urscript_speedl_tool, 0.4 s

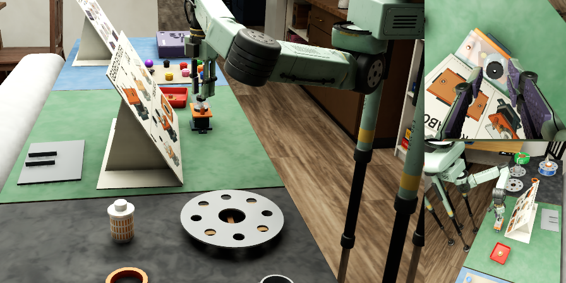R -24 433 1303, 0 100 0, 74 0 -67, 36. Base. Camera 549, 1 41 91, 100 -1 0

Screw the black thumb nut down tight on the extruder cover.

speedl(in_tool([0.020, 0.043, -0.100, -0.02, 0.00, -0.58]), a=5)
rq_move(107)
set_base([0.000, 0.000, 0.000])
